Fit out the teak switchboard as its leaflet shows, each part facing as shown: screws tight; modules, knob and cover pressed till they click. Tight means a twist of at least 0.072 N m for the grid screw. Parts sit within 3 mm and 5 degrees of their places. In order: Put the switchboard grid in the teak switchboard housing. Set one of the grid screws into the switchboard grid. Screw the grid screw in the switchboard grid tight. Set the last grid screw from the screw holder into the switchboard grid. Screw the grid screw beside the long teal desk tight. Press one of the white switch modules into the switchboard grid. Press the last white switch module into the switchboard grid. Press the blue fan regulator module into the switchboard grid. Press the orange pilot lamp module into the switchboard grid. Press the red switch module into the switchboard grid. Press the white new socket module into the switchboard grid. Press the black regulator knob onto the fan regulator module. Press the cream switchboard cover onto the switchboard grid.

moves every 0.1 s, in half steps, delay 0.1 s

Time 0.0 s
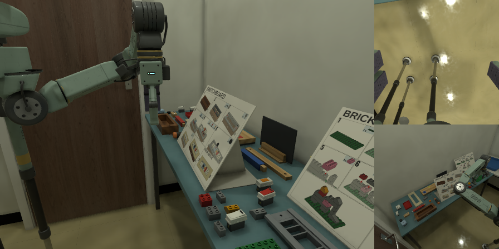C518 R478544396500600500518500402120e444515473

hold
B503498501
B512492505
B525485510
B537478515
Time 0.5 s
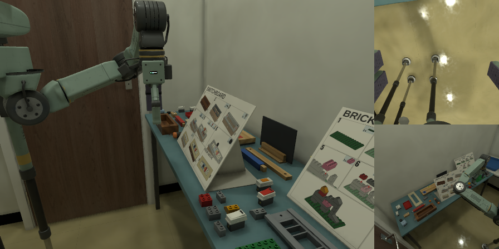C518 R481544397500600500518500402120e445515473

B546473518
B552469521
B554469521
B552469521
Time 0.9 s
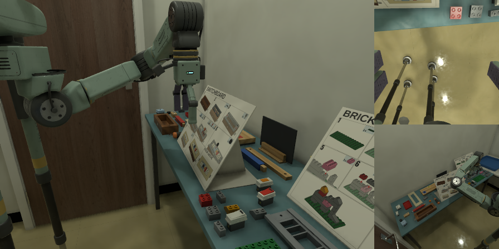C518 R504544398500600500524500403120e462515472

B549471520
B540476516
B530482512
B518489508
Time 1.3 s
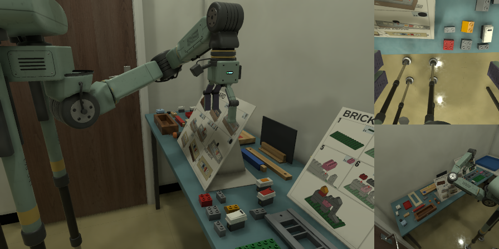C518 R526544400500600500529500404120e481515472

hold
hold
hold
hold
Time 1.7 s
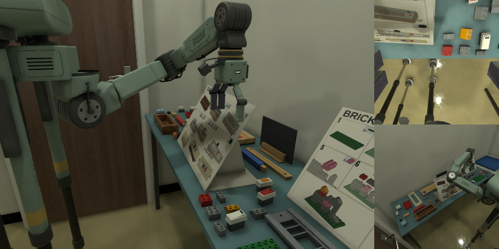C518 R529544401500600500530500405120e485515473

hold
hold
hold
R507506490500492500482e498484495
R516514477500482500500e498466486
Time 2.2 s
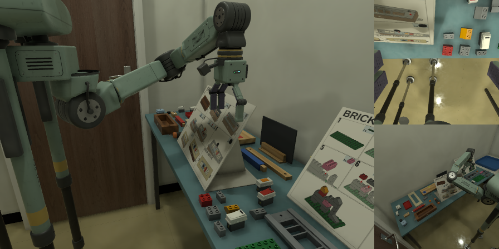C518 R529544401500600500530500405120e485515473

R526524462500470500500e510468471
R535532448500460500500
R545542433500448500500
R554548422501438498500
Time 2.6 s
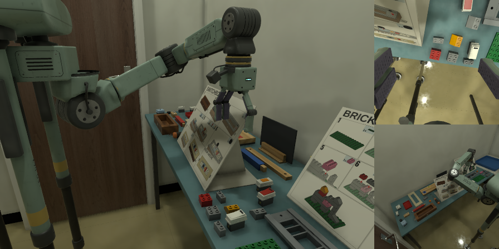C518 R534549393499600500549501413102e487510467

R558552413499432497500e556516425
R562554410499430497500e556524421
R563558409498428499500
R562556410499430497500
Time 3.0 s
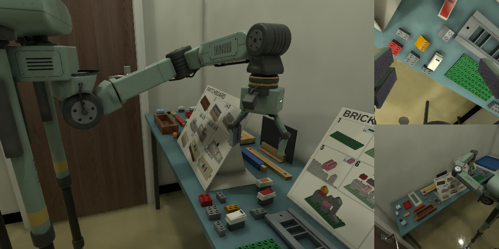C518 R546560375499600501583501445102e499512451

R561558408499428497500
R562556410499430497500
R556552416499434497500
R553548424499440497500
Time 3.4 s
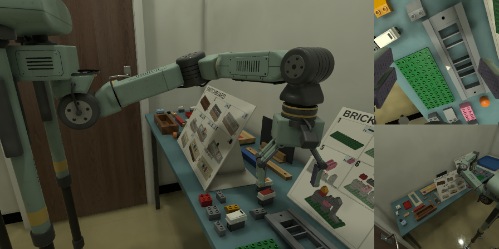C518 R558571357499600500600501493102e507516430

R542544440499454497500
R529544456499466497500
R516542477499482497500
R506534492499492497500
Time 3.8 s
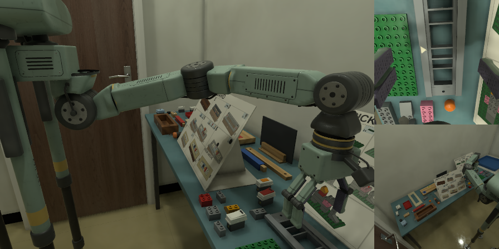C518 R567581344499600500596501528102e510522413

R501522498
hold
hold
hold
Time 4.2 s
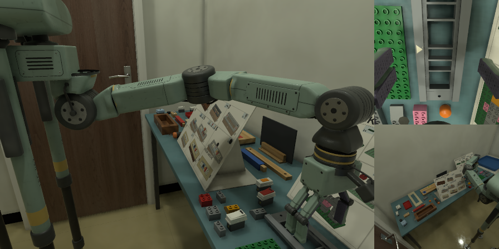C518 R568586343500600500595500531102e511525413

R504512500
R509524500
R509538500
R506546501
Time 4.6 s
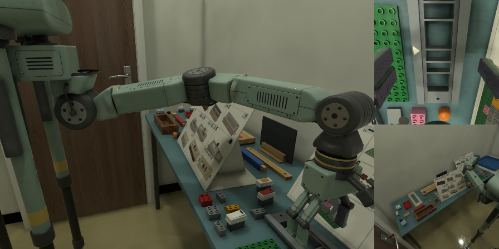C518 R569589342500600500595500531102e511526412

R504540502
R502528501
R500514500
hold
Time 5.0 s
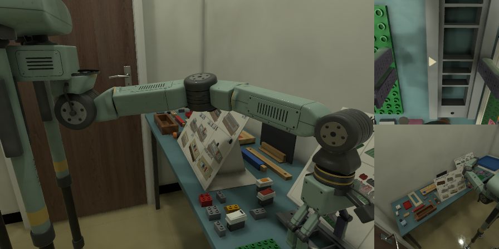C518 R569596343500600500595500531102e512530412

hold
R516492504500500500492
R532486507
R537488508
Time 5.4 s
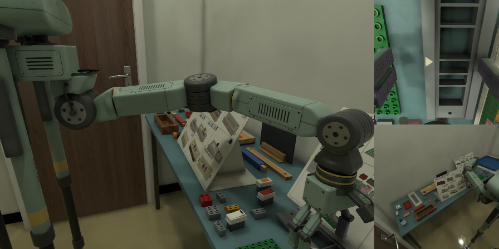C518 R572596343500600500595500531100e512530411

R530496507
R516500504500500500500
R506500501
hold
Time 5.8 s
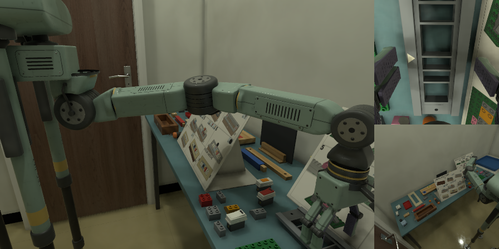C518 R577595344500600500595500531094e511531407

R500500500
hold
hold
R500512500
R500524500
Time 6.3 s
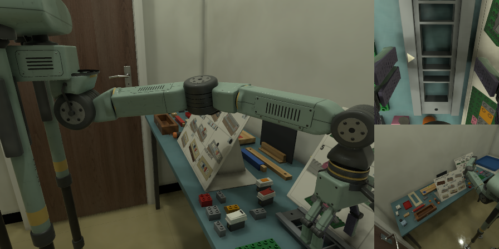C518 R577595344500600500595500531094e511531407

R500530500
R500522500
R500512500
hold
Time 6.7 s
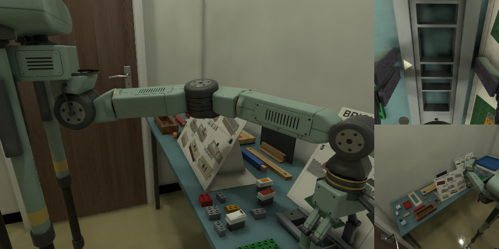C518 R577600344500600500595500531094e512534407

hold
R500500500500500500478
hold
hold
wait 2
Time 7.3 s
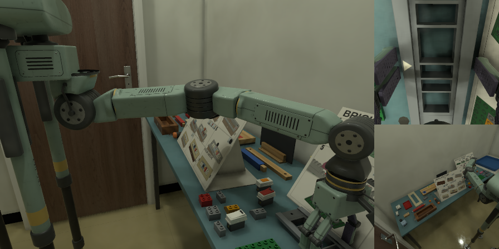C518 R577600344500600500595500531092e512534407

hold
hold
hold
hold
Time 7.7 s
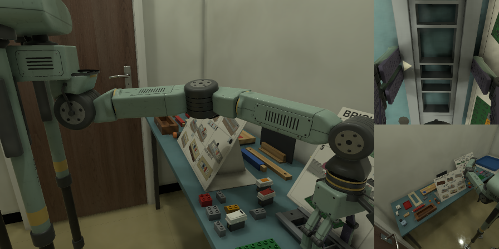C518 R577600344500600500595500531084e512534407

hold
R500480500
R500456500
R497428501
R490414497
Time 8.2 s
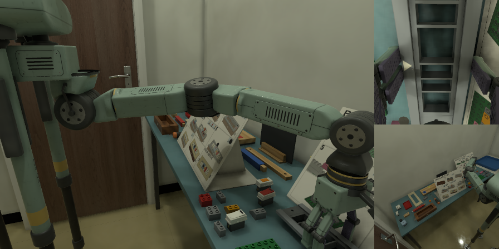C518 R577596344500600500595500531083e512532407

R463416488
R433436477
R405464467
R385486461
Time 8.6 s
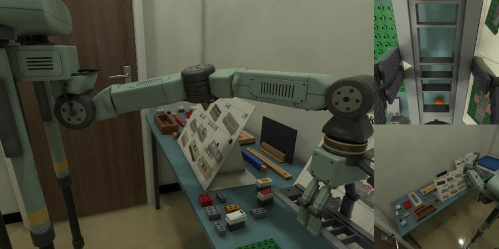C518 R569580342501600500595499531083e510522411

R377500459
R376500461
R371500472
R378500493
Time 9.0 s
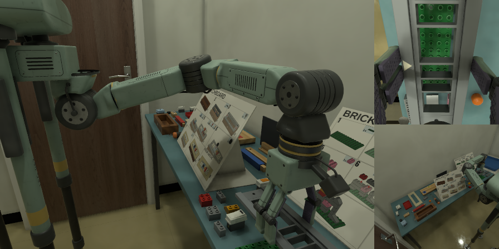C518 R544578334501600500595499531083e509517417

R391500536
R415500578
R437500609
R453502622
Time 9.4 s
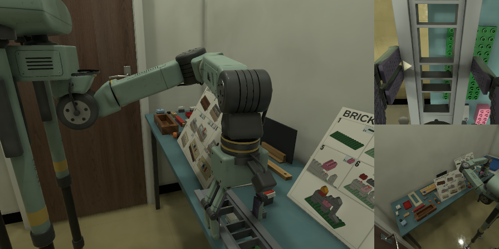C518 R522578340501600500595499531083e506512430

R463502625
R464500628
R464500628
R464500628
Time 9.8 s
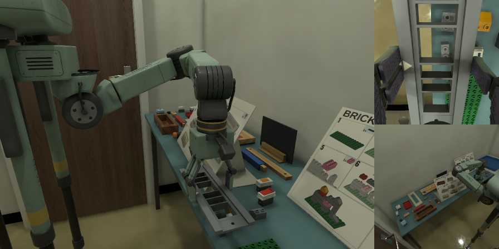C518 R514578366501600499595499531083e496511455

R464500628
R465500626
R465502626
R464500628
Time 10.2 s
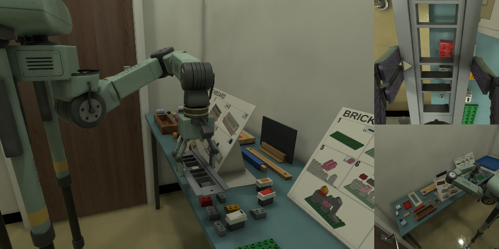C518 R506578392501600500595500531083e478513478

R464500628
R464500628
R466500624
R465500626
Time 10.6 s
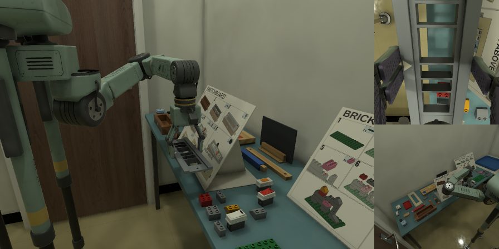C518 R499578419500600500595500531083e451518496

R464500628
R464500628
R465500626
R466500624
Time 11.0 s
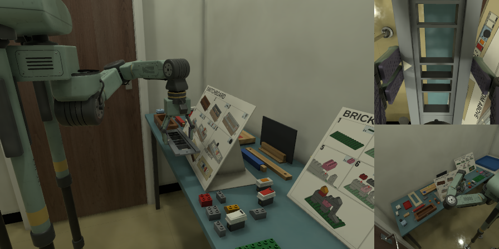C518 R491578445500600499595500531083e422526502

R465500626e399518486
R464500628e404492478
R465500626e420492477
R465500626e434506480
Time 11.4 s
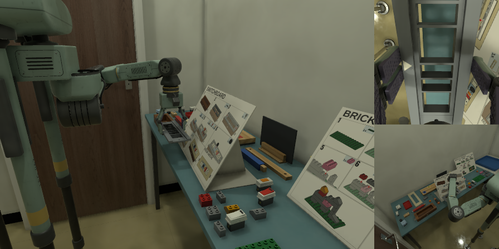C518 R484578471500600499595500531083e399529500

R465500626
R463500629
R463500629
R465502626e479488489
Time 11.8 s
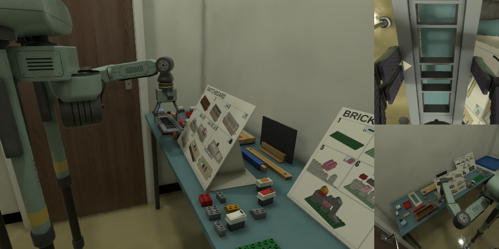C518 R477578498500600499595500531083e388531496

R467500622e485472490
R468502611e496480495
R473512592
R481526562
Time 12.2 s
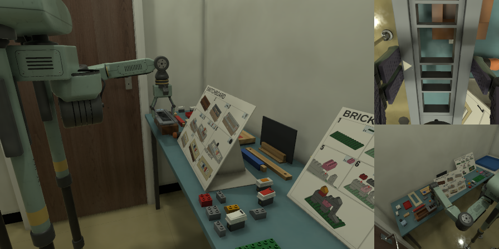C518 R470578522500600499595501531083e385528495

R493532532
R498532513
R501520503
hold
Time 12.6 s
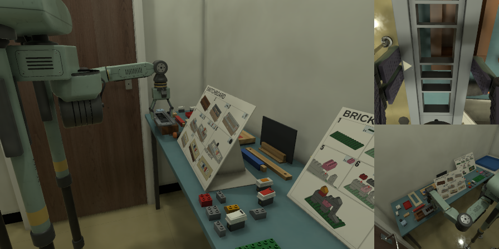C518 R468584531500600500595500531083e385531495

hold
hold
R501502516
R502504535499500502500
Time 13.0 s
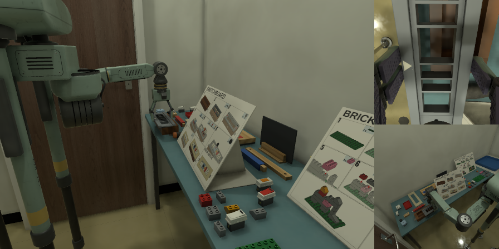C518 R468585531500600500595500531083e385532495

R503504551500500504500
R504502558
R501502564501500503500
R501502564500500504500
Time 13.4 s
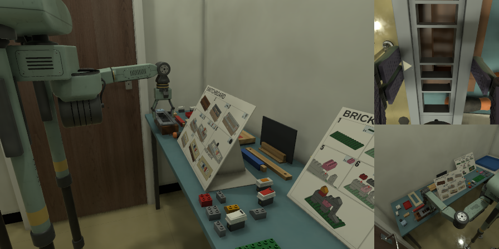C518 R468586542498600499595502531083e391532498

R502502557502500505500
R503504551
R501508534
R500510518502500501500
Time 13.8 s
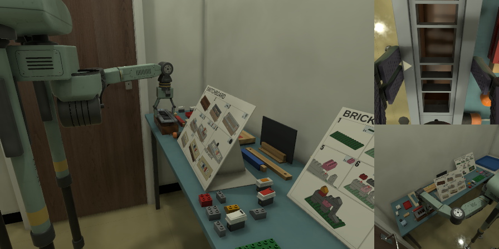C518 R469586554495600499595505531083e399532500

R502510505
R502508501
R502506501
R503502499
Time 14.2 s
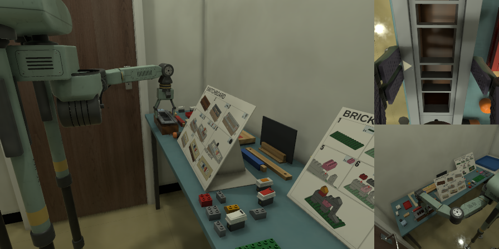C518 R469588555495600500595505531083e400533501

R504500497
R506500496
R505500496
R504500497499500497500
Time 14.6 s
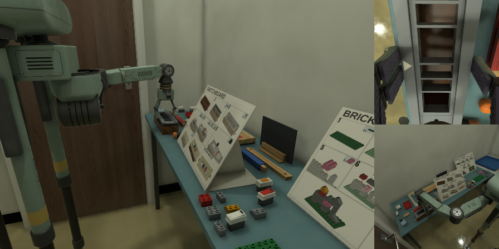C518 R470589555494600500595505531083e401533501

R503502499499500493500
R500504500500500491500
R500504500499500493500
R499506502500500496500
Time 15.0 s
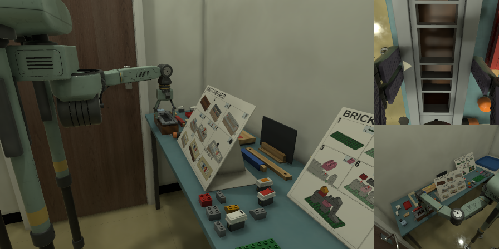C518 R469589554499600500595501531083e399534500

R499510502
R497512501
R498512499
R500508500
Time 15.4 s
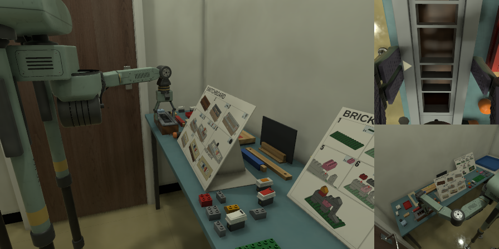C518 R469591555500600500595500531083e397535500

R500504500
hold
hold
R500504500500500500514
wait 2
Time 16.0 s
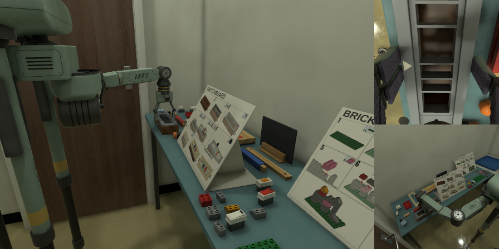C518 R469592555500600500595500531084e397535500

R500500500
hold
hold
hold
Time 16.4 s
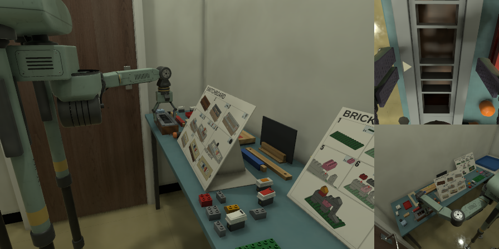C518 R469592555500600500595500531098e397536500

hold
R500486500
R500468500
R500450500
R500444500
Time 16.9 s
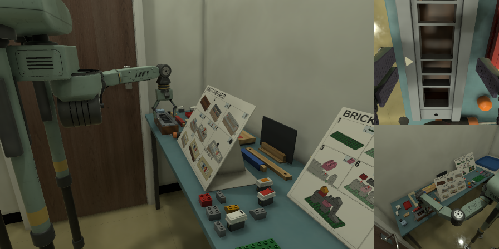C518 R469588555500600500595500531098e397534500

R500452500
R500468500
R500484500
R500494500
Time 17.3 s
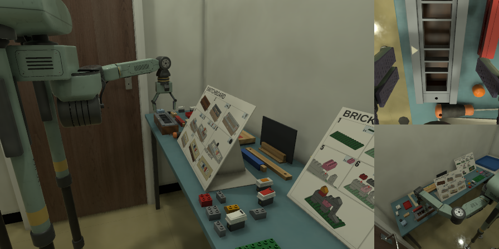C518 R469579555500600500595500531098e398529500

hold
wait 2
B500503500
B502508500
B503514500
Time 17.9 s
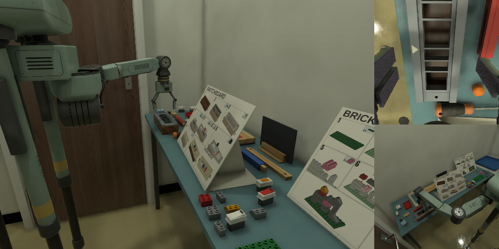C518 R469578555500600500595500531098e398529500

B505520501
B506526501
B508530501
B509534501
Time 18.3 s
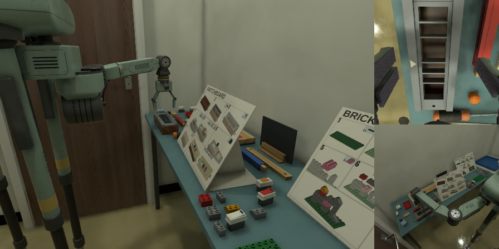C518 R468578563500600500595500531098e397529508

B510537501
B510539502
B511542502
B511543502
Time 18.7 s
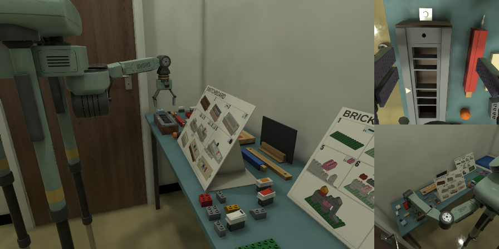C518 R467579579500600500595500531098e396529524

B511543501
B511543501
B511543501
B510540502
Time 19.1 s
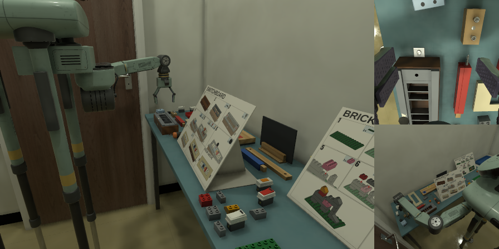C518 R465578598500600500595500532098e395529543

B510538501
B508533501
B507529501
B506525501
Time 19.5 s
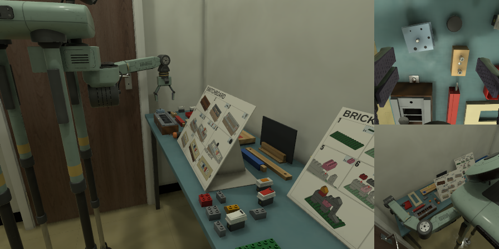C518 R463579615500600500595500532098e393529559

B505520501
B504514501
B503509500
hold
